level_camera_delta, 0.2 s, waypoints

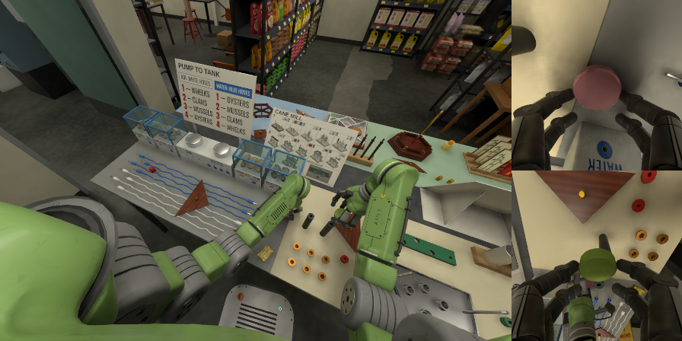R 304 623 282, -20 98 6, -24 1 -97, 48, tips 18 -30 147, 18 33 147, -18 29 146, -18 -29 146. L 148 788 386, 2 98 17, -100 0 9, 56, tips 18 36 147, 18 -36 147, -18 -35 147, -18 35 147. Base. Camera 1657, 0 79 61, 100 0 0

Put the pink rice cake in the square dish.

R500500500500500500498t500502500i500499500m500500500r500500500 L500501500500500500512t500506499i500492499m500493500r500507500 B500500500
